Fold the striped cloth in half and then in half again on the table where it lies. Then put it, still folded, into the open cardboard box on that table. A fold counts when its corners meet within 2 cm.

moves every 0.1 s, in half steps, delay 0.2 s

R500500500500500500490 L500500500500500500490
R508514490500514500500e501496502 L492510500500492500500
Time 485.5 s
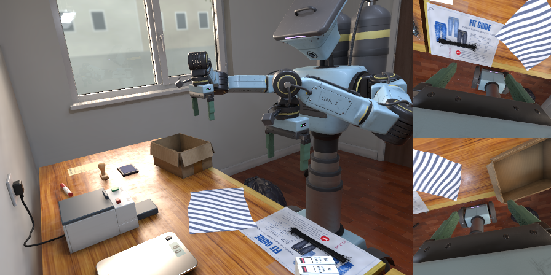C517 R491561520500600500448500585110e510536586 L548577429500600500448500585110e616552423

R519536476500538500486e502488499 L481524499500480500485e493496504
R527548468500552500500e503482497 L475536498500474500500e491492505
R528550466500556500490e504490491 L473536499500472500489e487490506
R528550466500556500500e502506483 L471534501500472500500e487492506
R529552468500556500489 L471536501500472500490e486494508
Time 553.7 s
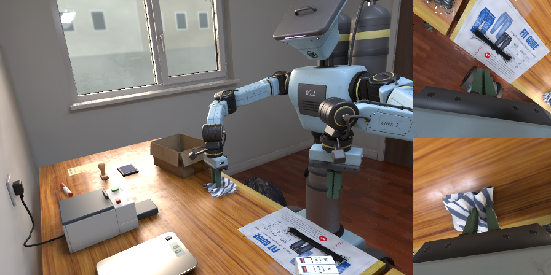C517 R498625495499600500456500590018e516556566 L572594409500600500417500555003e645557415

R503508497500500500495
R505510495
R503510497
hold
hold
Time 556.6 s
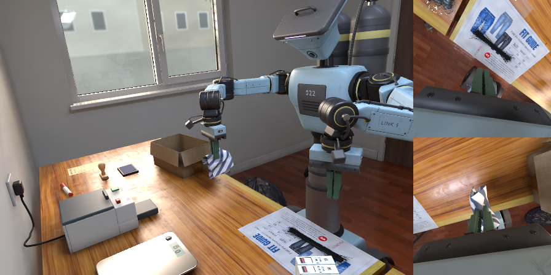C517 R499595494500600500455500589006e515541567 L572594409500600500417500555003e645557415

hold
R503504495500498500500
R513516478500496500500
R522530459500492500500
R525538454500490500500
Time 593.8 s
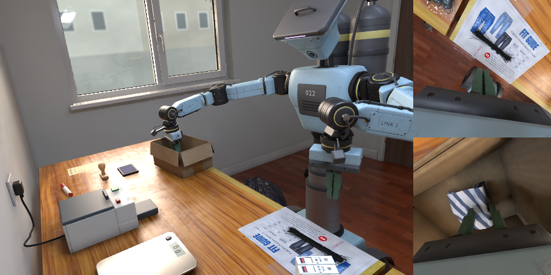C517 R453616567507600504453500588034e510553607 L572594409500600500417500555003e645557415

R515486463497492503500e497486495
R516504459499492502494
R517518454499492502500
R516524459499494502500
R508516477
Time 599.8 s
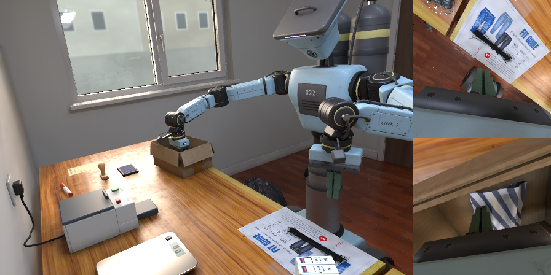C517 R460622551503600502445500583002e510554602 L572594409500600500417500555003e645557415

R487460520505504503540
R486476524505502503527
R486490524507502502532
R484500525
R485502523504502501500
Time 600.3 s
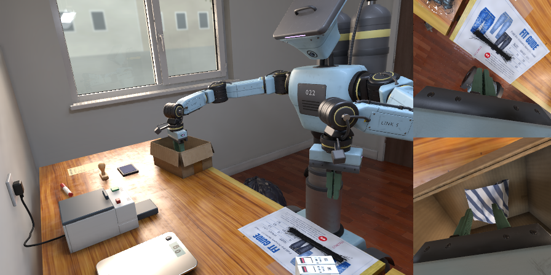C517 R458612555501600505447496585049e510549605 L572594409500600500417500555003e645557415

R492502517502502501500
hold
hold
hold
R499508498502500499492
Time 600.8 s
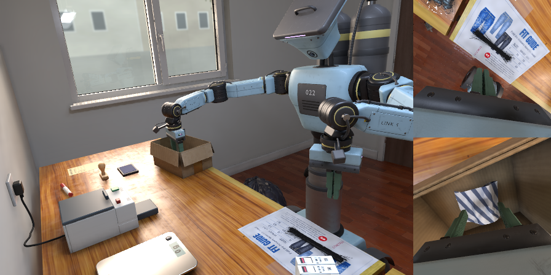C517 R455612559500600508448493585068e510549606 L572594409500600500417500555003e645557415

R499514498502500501484
R498518499
R498518501
R499520498
R498520499
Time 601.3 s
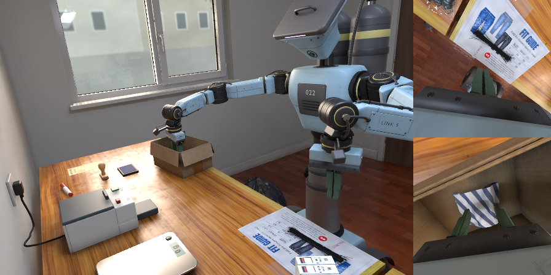C517 R455615559499600509448491585052e510550605 L572594409500600500417500555003e645557415

R498518501
R499518502
R499518502
R498516501
R500510500
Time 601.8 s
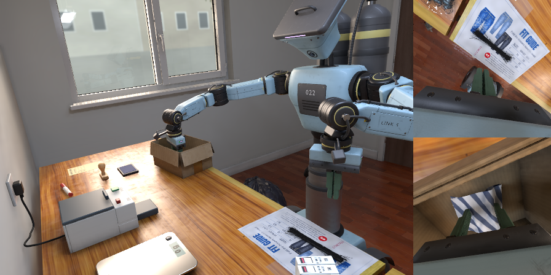C517 R454620559499600510448491585052e510553603 L572594409500600500417500555003e645557415

hold
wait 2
R500502500
R500506500
R500508500
R500506500502498499500
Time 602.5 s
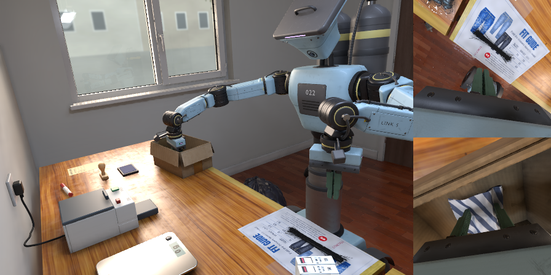C517 R454622559499600510448491585052e510554603 L572594409500600500417500555003e645557415

R500506500
R500504500
hold
hold
R499502502501500502505
R497502505
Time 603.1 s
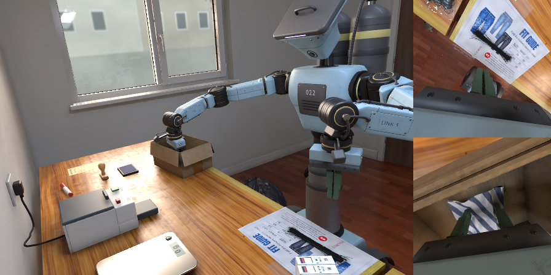C517 R454623559499599510448491585052e510554602 L572594409500600500417500555003e645557415

R498502507
R496502507
R494504510500500500504
R494504510
R496502509
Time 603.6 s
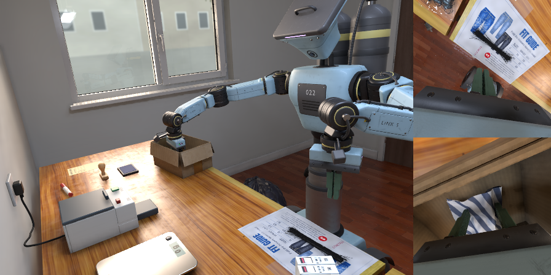C517 R454623561498599510448491585061e510554603 L572594409500600500417500555003e645557415

R496502509502502499503
R496502507
hold
hold
hold
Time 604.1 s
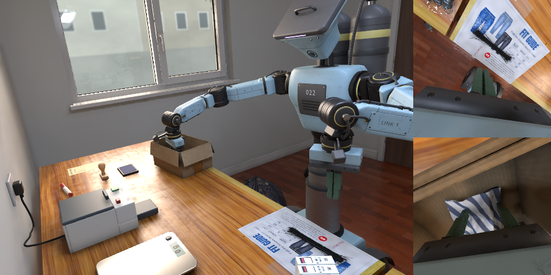C517 R453623562499599510448491585065e510554603 L572594409500600500417500555003e645557415

R498504501500500500500
R498504501498500499500
R501504502496500499500
R501506502496500499500
R499504502
hold
R497504505
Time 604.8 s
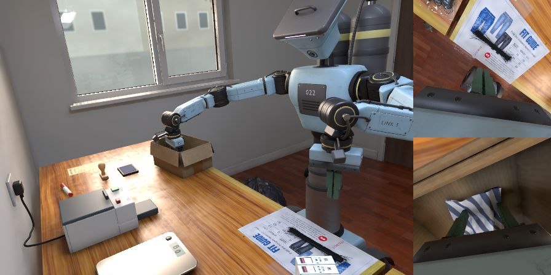C517 R453623562500600507448494585065e510554604 L572594409500600500417500555003e645557415

R496502507
R494504510
R494504510
R496502507
R496502507
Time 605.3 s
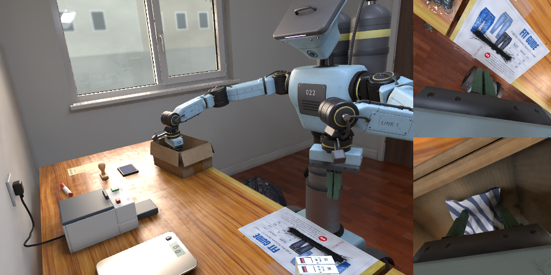C517 R452623564500600506448495585065e510555605 L572594408500600500417500555003e645557415

hold
hold
hold
R500504500500502500500
R501504498
R505504495502502499500
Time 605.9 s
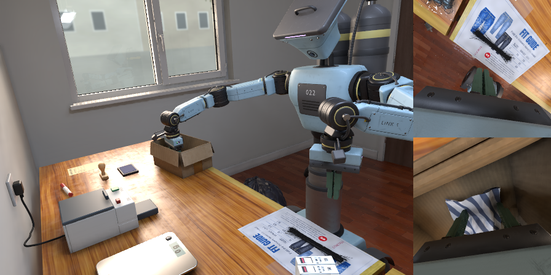C517 R451623565500600507448495585065e510555605 L572594408500600500417500555003e645557415

R508504490
R510502485
R514502482
R514504482
R514502484
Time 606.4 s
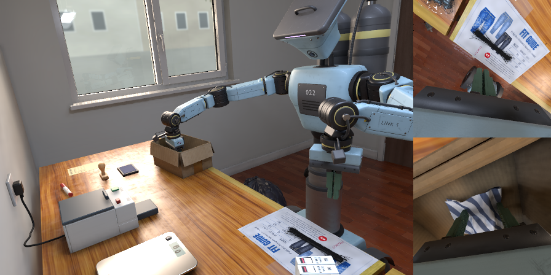C517 R453623563501600507449494586064e510555604 L572594409500600500417500555003e645557415

R512504484
R511504487
R509502487
R506504492
R505504495
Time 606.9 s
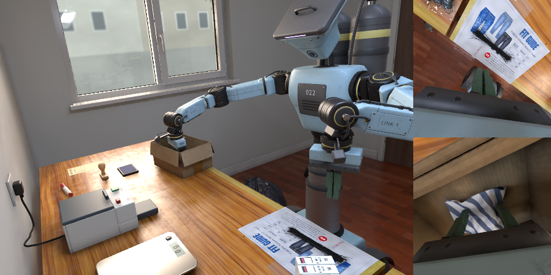C517 R456623559501600507449494586064e510555604 L572594409500600500417500555003e645557415

hold
R501504498
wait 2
R500480500500498500497
R498462501499498498490
R493458506498502499490
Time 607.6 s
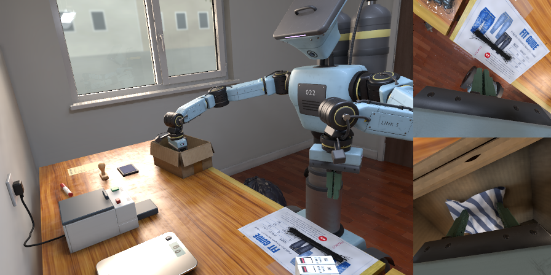C517 R457623558501600507449494586064e510555604 L572594409500600500417500555003e645557415

R492468510495504497474
R490478515495504497500
R489490520497502497476
R487500520497502497500
R487506520497502497492
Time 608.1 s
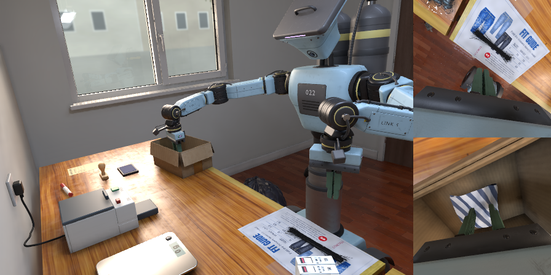C517 R455615560503600504451498587028e510551606 L572594409500600500417500555003e645557415

R490512517497502497500
R493516512499502498495
R497522505
R500526500500500500500
R501526498
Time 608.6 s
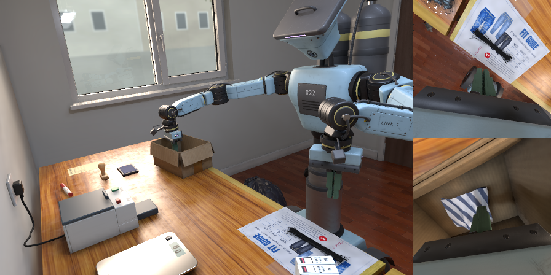C517 R452617565506600502452501588000e510552606 L572594409500600500417500555003e645557415

R501520496
R501510498
hold
R500502500
hold
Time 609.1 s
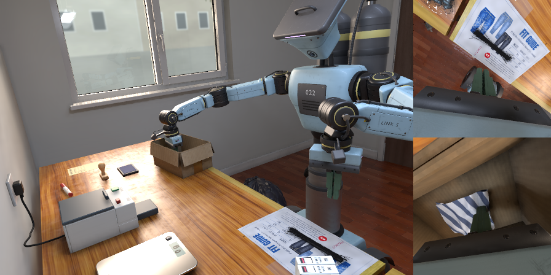C517 R452622564506600502452501588000e510555605 L572594408500600500417500555003e645557415

hold
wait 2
R500506500
R500512500
R500514500
R500512500
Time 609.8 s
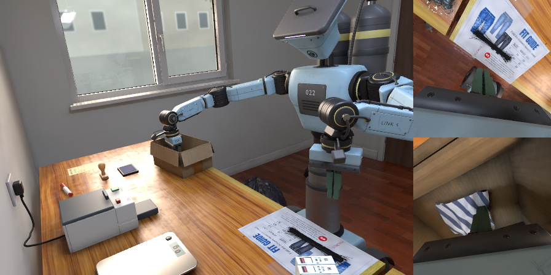C517 R452623564506600502452501588000e510555605 L572594409500600500417500555003e645557415

R501510502
R501508502500500500514
R502506499500500500508
R503506495500500500511
R506506492
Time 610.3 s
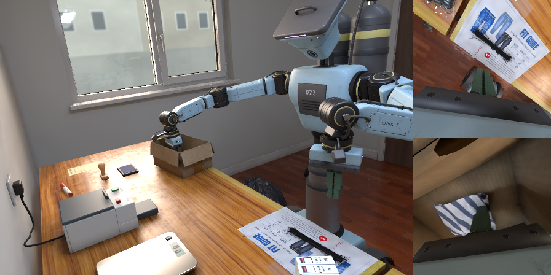C517 R452624564505600501452502588004e510556605 L572594408500600500417500555003e645557415

R506504490500500500511
R506504490
R507506488499500498510
R507506488
R508504490502500499510
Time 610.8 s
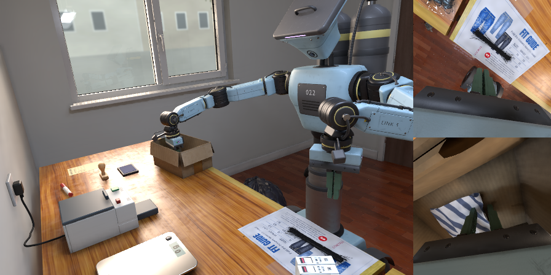C517 R453624563505600501452502588025e510556605 L572594409500600500417500555003e645557415

R508506490
R506506490
R504506493
hold
hold
